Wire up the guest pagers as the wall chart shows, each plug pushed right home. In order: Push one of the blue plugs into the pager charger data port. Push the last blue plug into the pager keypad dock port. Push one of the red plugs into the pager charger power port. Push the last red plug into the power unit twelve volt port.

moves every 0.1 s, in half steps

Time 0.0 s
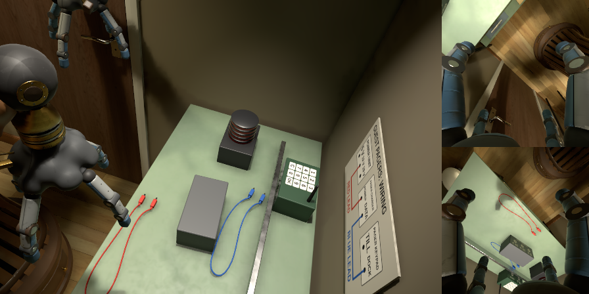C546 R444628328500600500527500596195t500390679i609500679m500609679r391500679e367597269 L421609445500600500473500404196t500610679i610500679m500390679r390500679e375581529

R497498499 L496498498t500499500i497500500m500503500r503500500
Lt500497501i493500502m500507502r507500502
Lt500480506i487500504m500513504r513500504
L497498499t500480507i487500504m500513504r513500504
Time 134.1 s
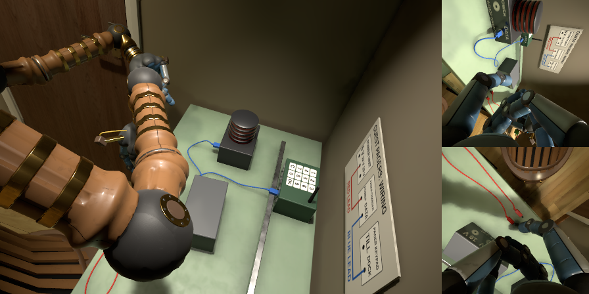C546 R467671383497599487527514595000t500535615i522500679m500493639r478500679e488584292 L476655450568540439572446545000t500465614i522500679m500507639r478500679e356628418

Lt500501506
Rt500499504
R499500498t500498504m500494491 Lt500500507
R501500497
Rt500499505
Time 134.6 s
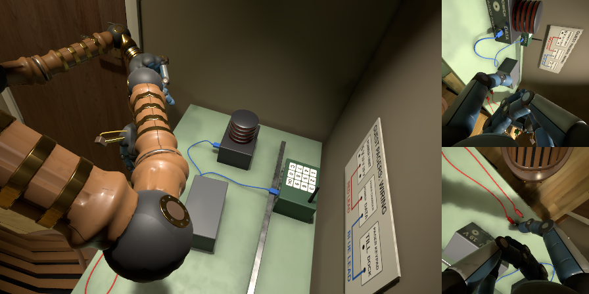C546 R467672383497599487527514595000t500534614i522500679m500493639r478500679e488584291 L476655450568540439572446545000t500465615i522500679m500507639r478500679e356628418

Rt500500506 Lt500501504
Lt500502504
R497502499t500500507
R495518499 Lt500501505
R490536499t500499507 Lt500500506
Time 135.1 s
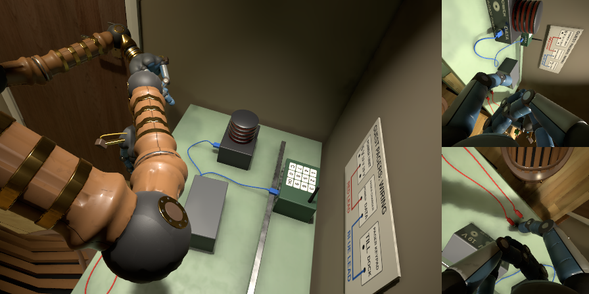C546 R467675383496599487527514595000t500535615i522500679m500493639r478500679e487585291 L476655450568540439572446545000t500465614i522500679m500508639r478500679e356628418

R486556499t500498504
R486568499502498499500 Lt500500507
R486572499
R488566500t500499505e484520512
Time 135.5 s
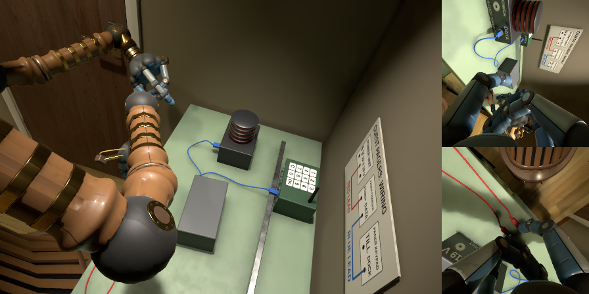C546 R464690383497599487526514595000t500534614i522500679m500493639r478500679e483591293 L476655450568540439572446545000t500465615i522500679m500507639r478500679e356628418

R491556501t500500506e488516514 Lt500502504
R496544500
R497532499t500500507
R498518497 Lt500501505
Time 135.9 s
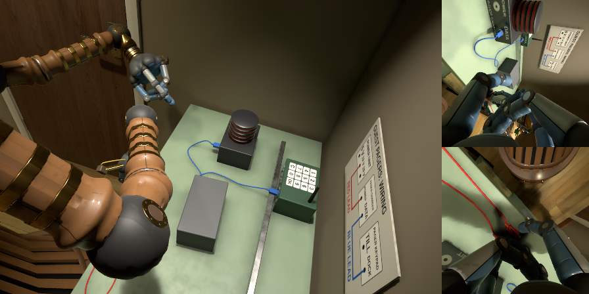C546 R463699383497599487526514596000t500535615i522500679m500493639r478500679e480594295 L476655450568540439572447545000t500466614i522500679m500508639r478500679e356628418

R497508499 Lt500500506
Rt500498504
R499498498 Lt500500507
hold
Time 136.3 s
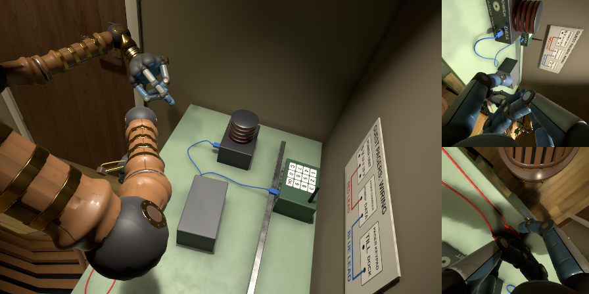C546 R463700383497599487526513596000t500534614i522500679m500493639r478500679e480594295 L476655450568540439572446545000t500465615i522500679m500507639r478500679e356628418

Rt500499505
Rt500500506i498500500r503500500 Lt500501504
Rt500500507i495500500r505500500
Ri495500500r505500500
Ri495500499r505500499 Lt500501505
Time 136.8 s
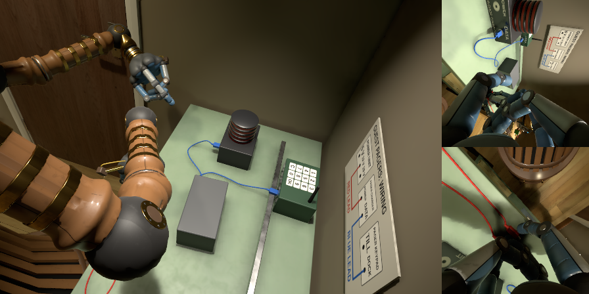C546 R463700383497599487526513596000t500535615i518500679m500493639r482500679e480594295 L476655450568540439572446545000t500465614i522500679m500507639r478500679e356628418

Ri494500499r506500499 Lt500501506
Rt500499505i494500499r506500499
Rt500498504i493500498r507500498 Lt500500507
Ri493500497r508500497
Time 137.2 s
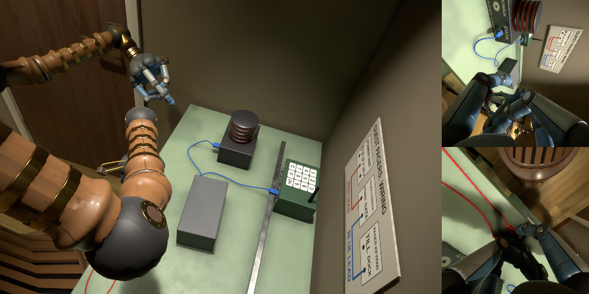C546 R463700383497599487526513596000t500535614i514500679m500493639r486500679e480594295 L476655450568540439572446545000t500465615i522500679m500507639r478500679e356628418

Rt500499505i492500497r509500496
Lt500501504
Rt500500506 Lt500502504
Rt500500507
Lt500501505
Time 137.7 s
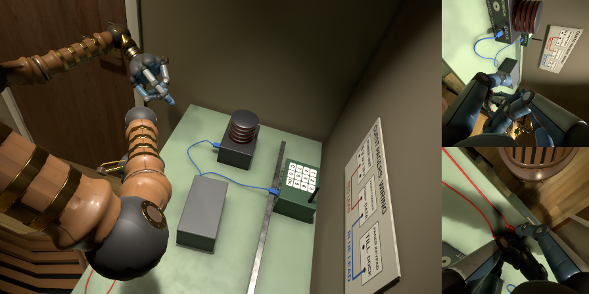C546 R463700383497599487526513596000t500535614i513500679m500493639r486500679e480594295 L476655450568540439572446545000t500465614i522500679m500507639r478500679e356628418

Lt500500506
R498492501
R500478500 Lt500500507
R501458502
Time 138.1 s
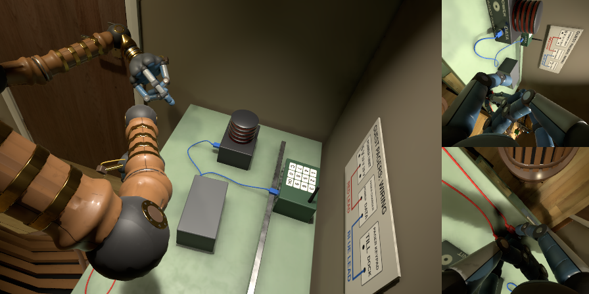C546 R463698383497599487526513596000t500535615i513500680m500493639r486500679e481594295 L476655450568540439572447545000t500465615i522500679m500507639r478500679e356628418

R500438504
R506434510503504501500 Lt500502504
R514442519510510501500e512484488
R521450531517516501500
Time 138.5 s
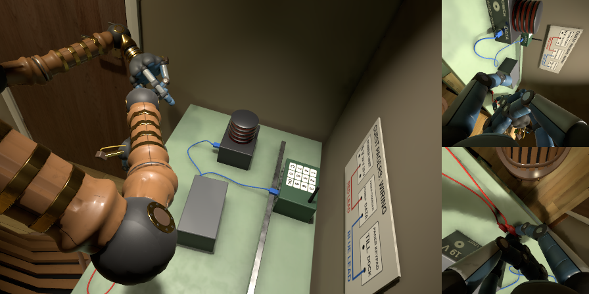C546 R465685386496600491530509595000t500536615i514500680m500493639r486500679e483590292 L476655450568540439572446545000t500466614i522500679m500507639r478500679e356628418

R532452546524520502500 Lt500501505
R538456554527524502500 Lt500500506
R540462558530526503500
R541466559531526505500 Lt500500507
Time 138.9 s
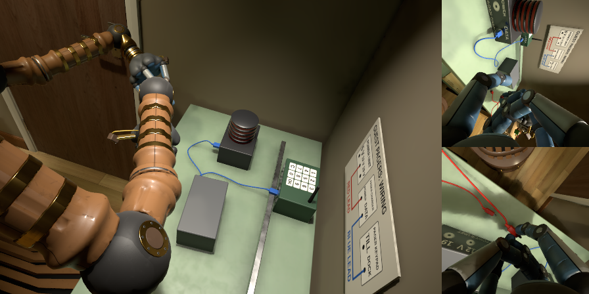C546 R474675398495599512546492588000t500535615i514500680m500493639r486500679e481592287 L476655450568540439572446545000t500465614i522500679m500508639r478500679e356628418

R541468559535528507500e473522479
R539474553536530509500
R535478549537530510500 Lt500501504
R530480545536528513500 Lm500506491
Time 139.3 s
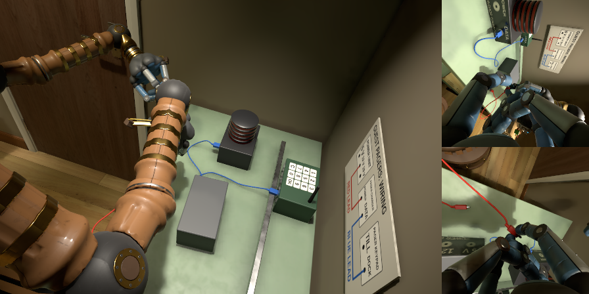C546 R482669410493594534563478574000t500535615i514500680m500493639r486500679e473598282 L476655450568540439572447545000t500465615i522500679m500507639r478500679e356628418

R527482540537528515500
R527484537537528515500 Lt500501505
R525484537536526518500 L498500501t500501506
R527484537536524520500
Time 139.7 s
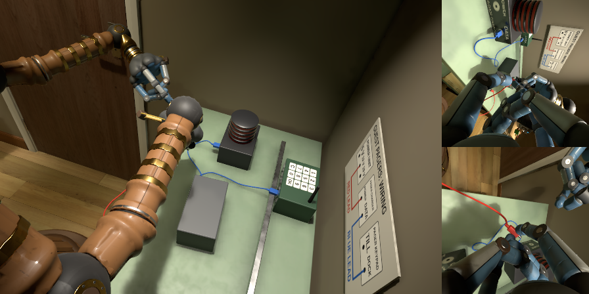C546 R489664421492578562582470549000t500535615i514500680m500493639r486500679e461607279 L476655450568540439572446545000t500465614i522500679m500507639r478500679e356628418

R529482541537524522500e461530509 Lt500500507
R531480544534520521500e472524519
R532480546529516517500e481518530 L499498498500502500500
R527484540522512513500 Lt500502504
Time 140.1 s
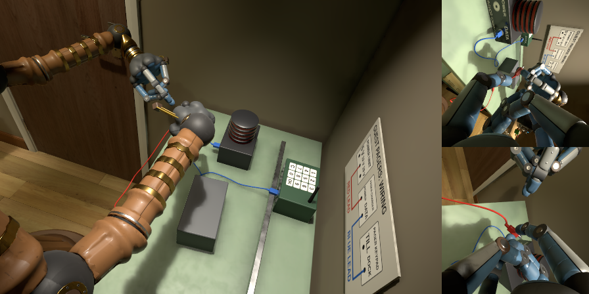C546 R496659432491559580592475529000t500535615i514500680m500493639r486500679e455612283 L476655450568540438572447544000t500465615i522500679m500507639r478500679e357628418

R520488532515508510500
R510492520509506506500
R502496508 Lt500501505
Lt500500506
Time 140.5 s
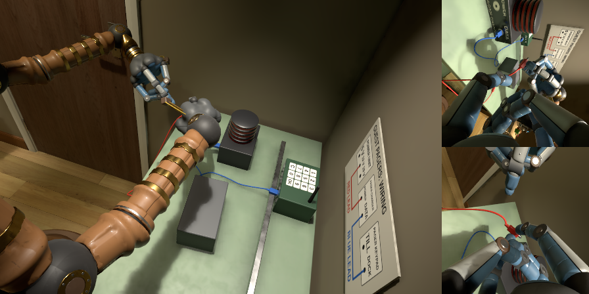C546 R500658437491553584595478523000t500535615i514500680m500493639r486500679e455613286 L476656451568540438572447544000t500466614i522500679m500508639r478500679e357628418

hold
Lt500500507
R497498499
hold
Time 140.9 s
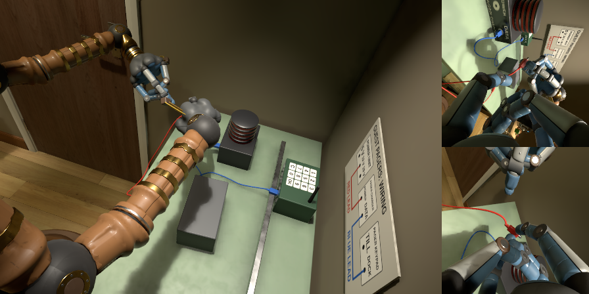C546 R500658437492553584595478523000t500535615i514500680m500493639r486500679e455613286 L476656450568540438572447544000t500465615i522500679m500507639r478500679e357628418

Lt500502504
hold
hold
Lt500501505
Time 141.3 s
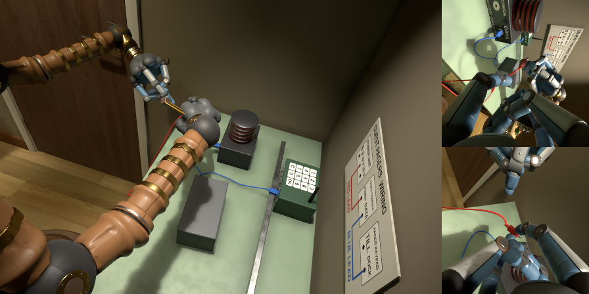C546 R500658437492553584595478523000t500535615i514500680m500493639r486500679e455613286 L476656450568540438572447544000t500466614i522500679m500507639r478500679e357628418

Lt500500506
hold
L501500497t500500507
L513504490
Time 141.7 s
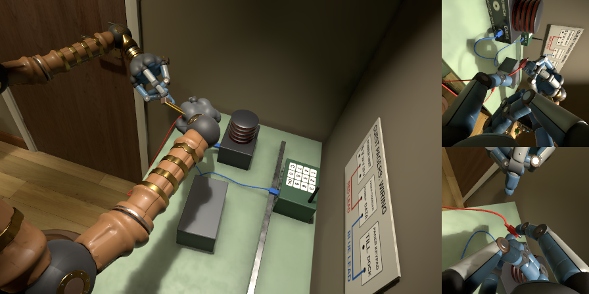C546 R500658437492553584595478523000t500535615i514500680m500493639r486500679e455613286 L477656450568540438572447544000t500465615i522500679m500507639r478500679e357628418

L528510481501500497500
L541516471t500502504
L548520464501498497500
L545516466501498497500
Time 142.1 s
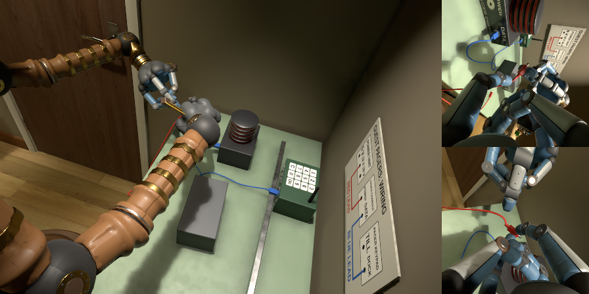C546 R500658437492553584595478523000t500536615i514500680m500493639r486500679e455613286 L486659444568539438571445544000t500466614i522500679m500507639r478500679e360627417

L536512474t500501505
L525510483t500500506
L516506488501498497500
Lt500500507
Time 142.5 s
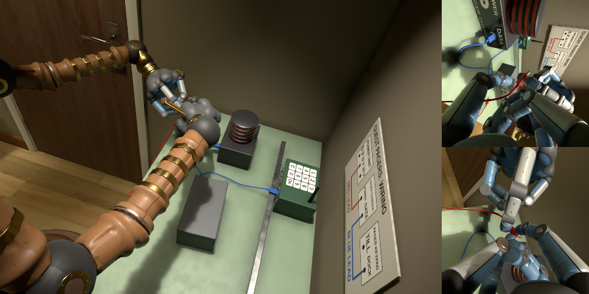C546 R500658437492553584595478523000t500535615i514500680m500493639r486500679e455613286 L492662440569538439570444544000t500465614i522500679m500507639r478500679e363627417

L498498497500500500500
L497498499
Lt500502504
Li495500500r505500500
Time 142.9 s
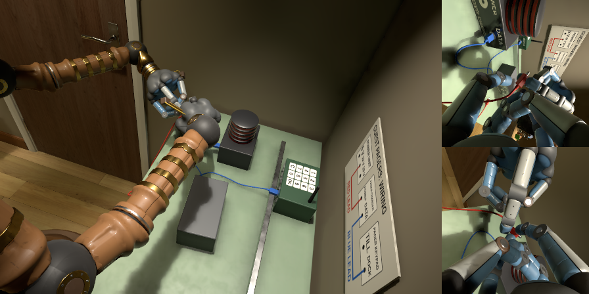C546 R500658437492553584595478523000t500536615i514500680m500493639r486500679e455613286 L492662440569538439570444544000t500465614i522500679m500507639r478500679e363627417

hold
Lt500501505i495500500r505500500
Lt500500506i495500500r506500499
Li495500499r507500498
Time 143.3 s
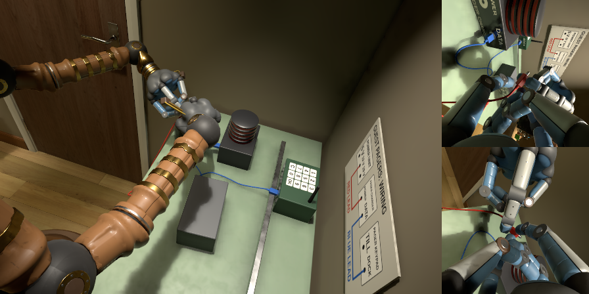C546 R500658437492553584595478523000t500535615i514500680m500493639r486500679e455613286 L492662440569538439570444544000t500465615i516500679m500507639r485500679e363627417

Lt500500507i493500498r508500497
Li492500497r508500496
Li492500497r508500496
Lt500502504i493501497r508500497
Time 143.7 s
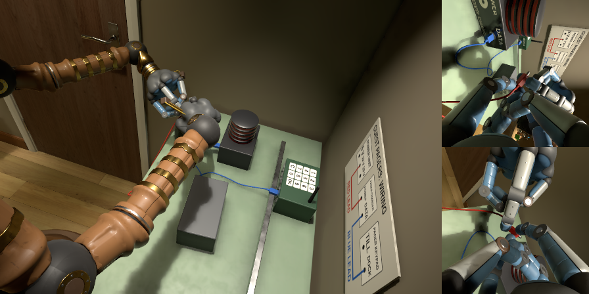C546 R500658437492553584595478523000t500536615i514500680m500493639r487500679e455613286 L492662440569538439570444544000t500465615i511500678m500507639r489500677e363627417

Li492501497
Li491501496r508501497
Lt500501505i490502494r510501494
Lt500500506i488502493r512501493
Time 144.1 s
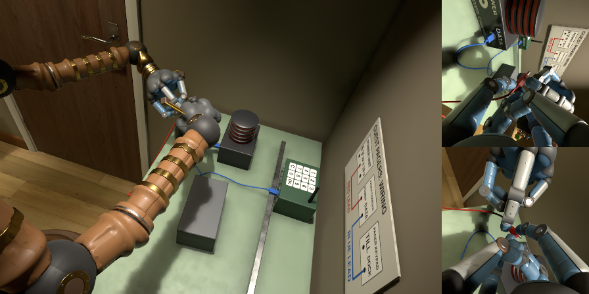C546 R500658437492553584595478523000t500535615i514500680m500493639r487500679e455613286 L492662440569538439570444544000t500466614i511500678m500508639r490501678e363627417

Rt500498505i505500501r495500501
Rt500498504
Ri505499500r495500500
Rt500499505i505500500r495500500
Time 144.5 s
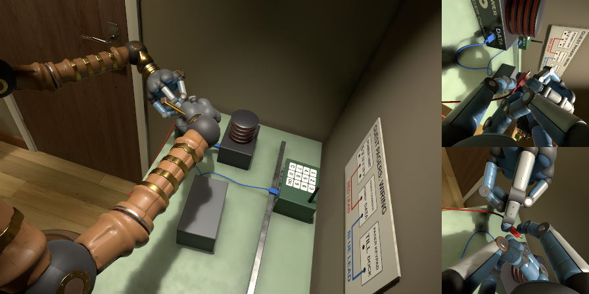C546 R500658437492553584595478523000t500534614i518500680m500493639r482501680e455613286 L492662440569538439570444544000t500465615i511501678m500507639r490501678e363627417

Rt500500506i505500500r495500500
Ri504500500r497499500
Rt500500507i502500499
hold
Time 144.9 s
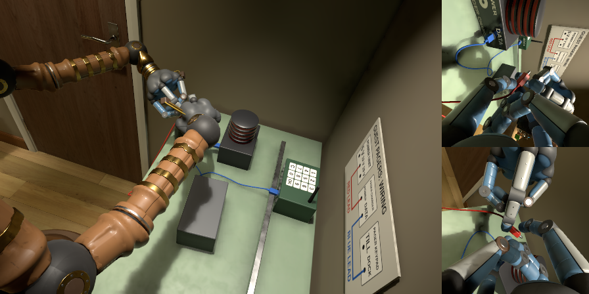C546 R500658437492553584595478523000t500535615i522500679m500493639r478500679e455613286 L492662440569538439570444544000t500465615i511501678m500507639r490501678e363627417

Rt500499507
Rt500498504r499500499
Rm500494491
hold
Rt500499505
R498496497t500500506 L496498500
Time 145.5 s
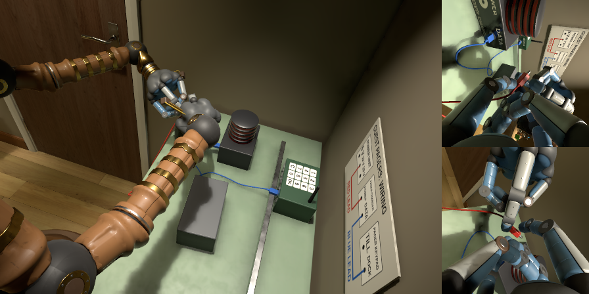C546 R500658437492553584595478523000t500535614i522500679m500493639r478500678e455613286 L492662440569538439570444544000t500465615i511501678m500507639r490501678e363627417

R502486485t500500507 L490496503
R510476470 L485492509
R519466458t500499507 L479492515
R528458453501498497500e517482466 L477494521503500501500
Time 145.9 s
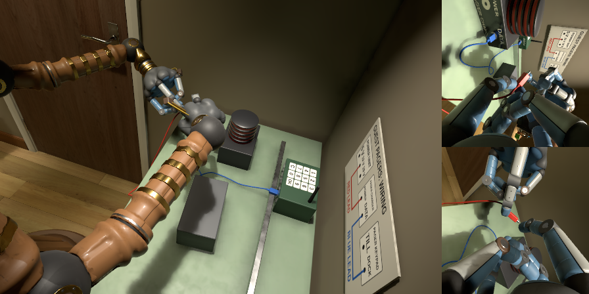C546 R503652430492553584595478523000t500535615i522500679m500493639r477500678e454612282 L489661443569538439570444544000t500465615i511501678m500507639r490501678e362627417

R538460466497496488500t500499504 L487500529511502503500
R548468490492494479500 L502508534522504505500
R557478517491490473500 L519518540531506509500
R562486537488488465500t500499505 L531526544538508512500
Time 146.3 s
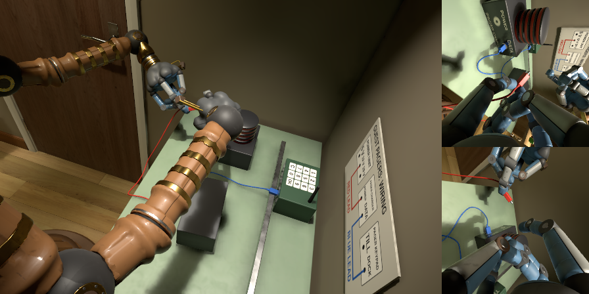C546 R515646429497559581588463530000t500535615i522500679m500493639r477500678e464605280 L491664451565553445574441531000t500465615i511501678m500507639r490501678e367626419

R559490544486486462500t500499506e578448544 L537526541541510513500
R552492543485484460500e572446545 L533522536542512515500
R543490537485484460500t500499507e560452545 L528516530544514518500
R536492532483486461500e551454546 L525514522544514518500
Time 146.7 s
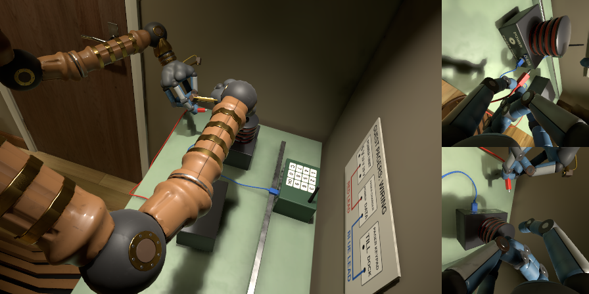C546 R528645438506567574569444546000t500535615i523500679m500493639r477500678e479594290 L498671459552575459583444504000t500465615i511501678m500507639r490501678e380621421

R537494534482486462500 L526514524541514517500
R540494534485486467500t500499504 L526516527535514516500
R535494530488488477500 L524516525524510513500
R526496524492494486500 L518512517515506510500
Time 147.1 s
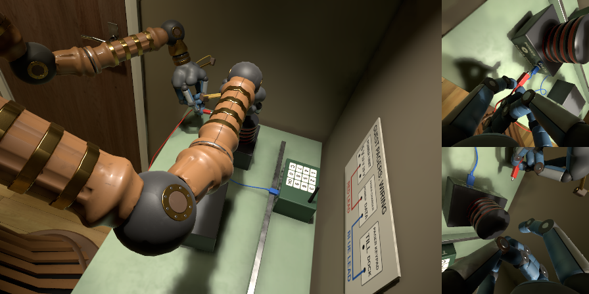C546 R536644444513572568552437558000t500535615i523500679m500493639r477500678e488585300 L503675465541587471588454486000t500465614i511501678m500507639r490501678e390616423

R512496512496498493500t500499505 L508504509509502504500
R501496502t500499506
hold
R495498499t500500507
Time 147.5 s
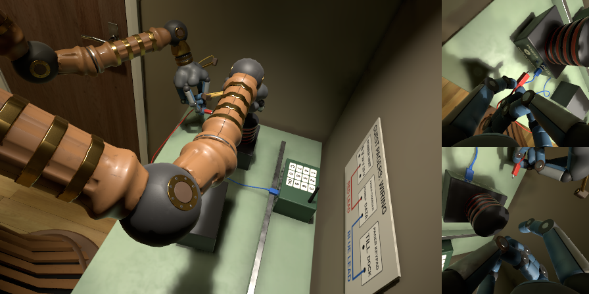C546 R538644446514573567549436559000t500535614i523500679m500493639r477500678e490583302 L504675466539588474588456483000t500465615i511501678m500507639r490501678e391616424

hold
hold
R498500501t500498505 L498500501
Rt500498504
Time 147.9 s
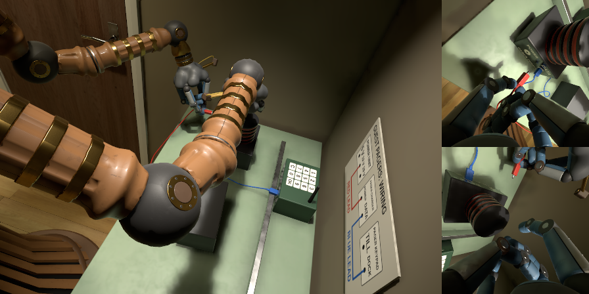C546 R538645446514573566549437559000t500535615i523500679m500493639r477500678e489583302 L505676466539588474588456484000t500465614i511501678m500507639r490501678e391615424

R496500500 L497498499
Rt500499505
Rt500499506
Rt500500507
R497508499 L508506498
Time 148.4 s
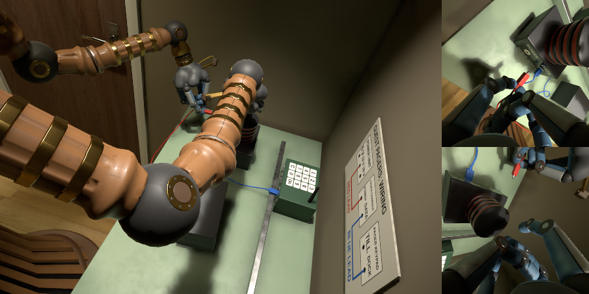C546 R538645446514573567549436559000t500535615i523500679m500493639r477500678e489583302 L505676466539588474588456484000t500465615i511501678m500507639r490501678e391615423

R497524499 L524518493
R497536499t500499507e497506514 L538532489
R497542499t500498504 L550544486501500502500
R497536499 L542552488
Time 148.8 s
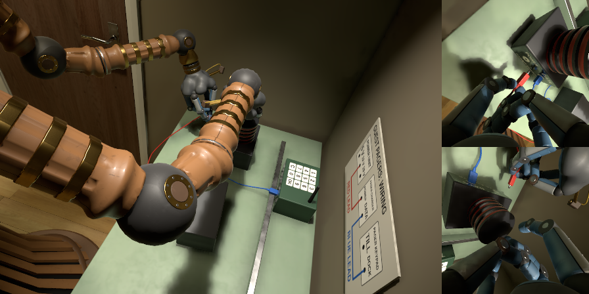C546 R538651446514573566549436560000t500535615i523500679m500493639r477500678e488585303 L511682464539588474588456483000t500465614i511501678m500507639r490501678e398611425

R496524500 L524552493500500500500
R496512500t500499505 L506542494
R496506500t500500506 L499528498
Rt500500507 L496516500
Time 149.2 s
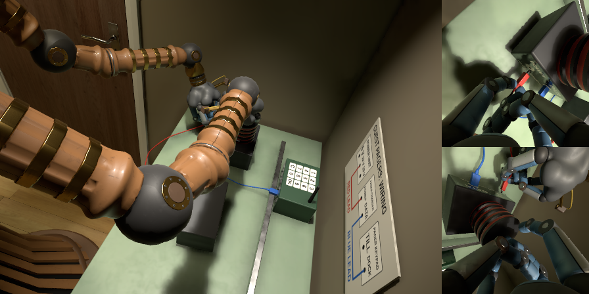C546 R538657446514573567549436559000t500535614i523500679m500493639r477500678e487587304 L517692463538589473589457483000t500465615i511501678m500507639r490501678e403608427

R497498499
hold
Rt500499507
R497498499t500498504
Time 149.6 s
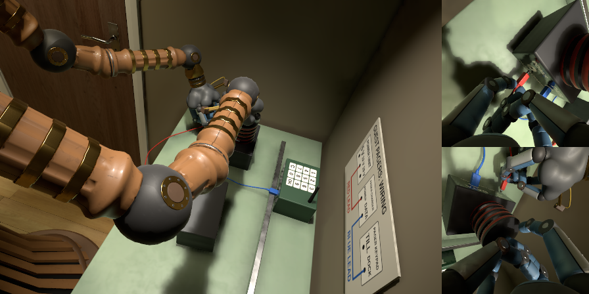C546 R538657446514573567549436559000t500535615i523500679m500493640r477500678e486587304 L517694463538589474589457483000t500465614i511501678m500507639r490501678e402608427

hold
hold
R495496499t500499505 L496496500
Rt500500506
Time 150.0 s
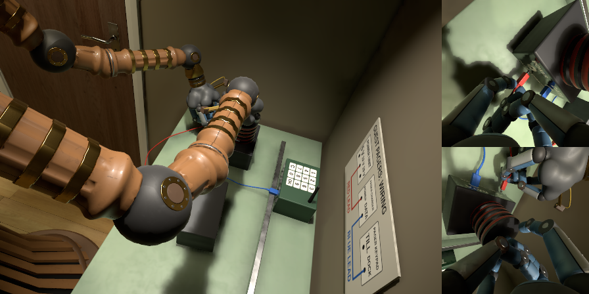C546 R537656446514573567549436559000t500535614i523500679m500493639r477500678e486587304 L517694463538589474589457483000t500465615i511501678m500507639r490501678e402608427

R497496499
Rt500500507
L497498499
R496500500t500499507
R496504500t500498505 L502498496501500497500
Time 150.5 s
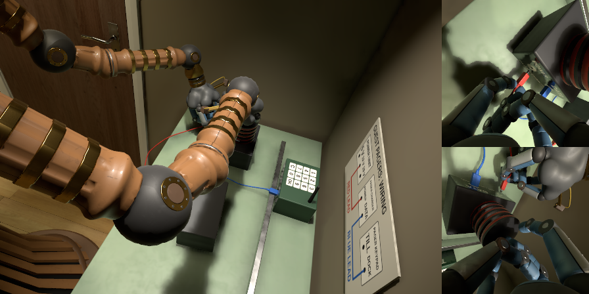C546 R537656446514573567549436559000t500535615i523500679m500494640r477500678e486587304 L517694463538589474589457483000t500465615i511501678m500507639r490502678e402608427

R497508499t500498504 L504498495500500496500
R497506499 L501498497
Rt500499505r499499502
Rt500499506r499497502 L498498501
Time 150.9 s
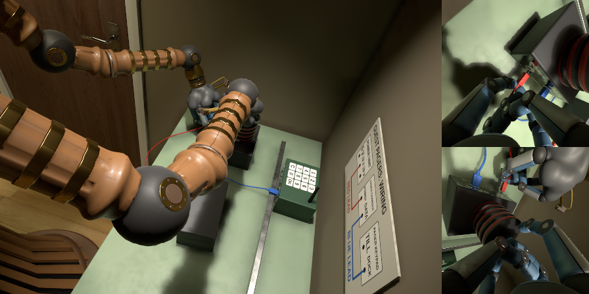C546 R538658446515573567549436559000t500535614i523500679m500493639r480502678e486588304 L518694462540588474588455483000t500465615i511501678m500507639r490502678e402608427

Rt500500507r498496502
R496502500r496494503
R496504500r493493503 L498500501
R496506500t500499507r491492504 L498500501500502500500
R494508501t500498505r489491504 L500500500
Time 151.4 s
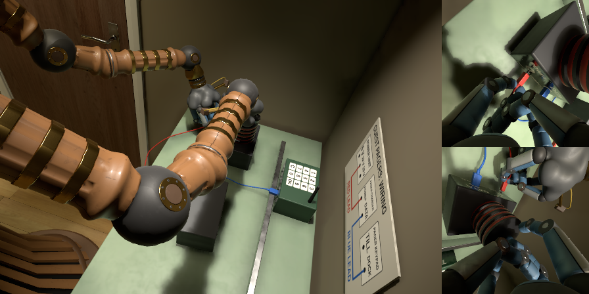C546 R538658446515573567549436559000t500535615i523500679m500493640r480501678e486588304 L518694462540588474588455483000t500465615i511501678m500507639r490502678e403608428

R494510501t500498504r490491503 L503498498
L503498498
Rt500499505r489491504 L504498500
Rt500499506r488491505 L504498500
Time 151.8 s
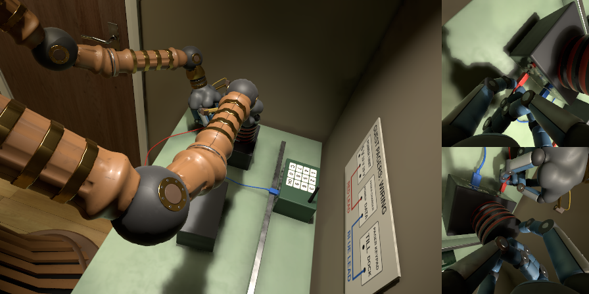C546 R538658446515573567549436559000t500535614i523500679m500493639r480501677e486588304 L519694462539588473588455483000t500465615i511501678m500507639r490501678e404607428

Rt500500507 L503496498
Rr489491504 L502498496
L505498497
Rt500499507 L505498497
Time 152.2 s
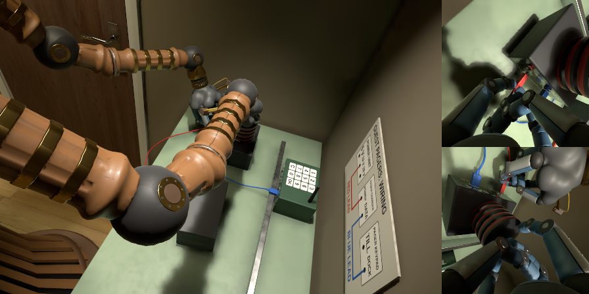C546 R537658446515573567549436559000t500535615i523500679m500493639r479501677e486588305 L520694462539588473588456483000t500465615i511499678m500507639r490500678e405606428

Rt500498504r491491504 L505496497
Rr493491504
Rr494491503
Rt500499505r495491503
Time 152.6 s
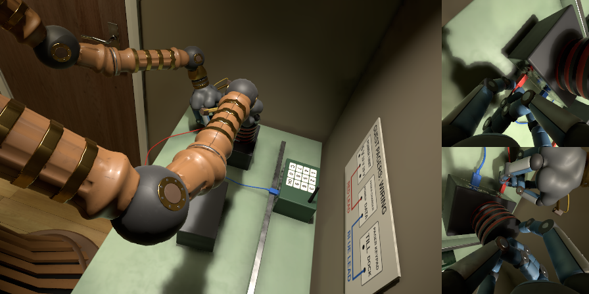C546 R538658446515573567549436559000t500534614i523500679m500493639r479501677e486588305 L520694462539588474588456483000t500465615i511498678m500507639r490499678e405606428

Rt500500506
Rr495491503 L503498498
Rt500500507 L507496496
L510496497
